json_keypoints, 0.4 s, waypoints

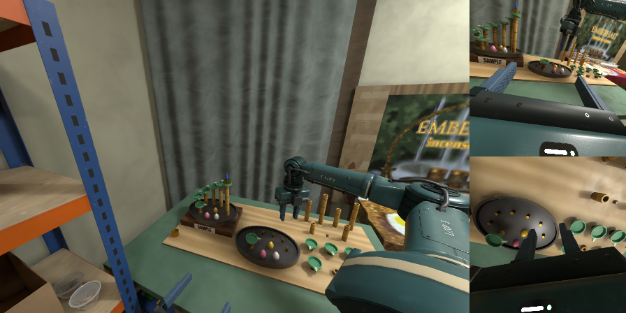R 373 -532 126, 0 0 -100, -48 -88 0, 42. L 344 -156 111, 33 -94 7, -94 -34 0, 110. Base. Head -38 18. Camera 103 -57 532, 75 -58 -31, -61 -79 0
{"right": {"points": [372.0, -531.9, 246.1, 387.5, -504.8, 126.1, 357.5, -559.5, 126.0]}, "left": {"points": [303.9, -43.7, 102.8, 282.8, -178.2, 111.4, 405.3, -134.7, 111.0]}, "base": [0.0, 0.0, 0.000], "head": [-0.662, 0.313]}

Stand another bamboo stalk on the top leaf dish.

{"right": {"points": [336.7, -622.4, 246.7, 360.0, -605.7, 126.8, 314.1, -638.8, 126.6]}, "left": {"points": [303.9, -43.7, 102.8, 282.8, -178.3, 111.4, 405.3, -134.7, 111.0]}}
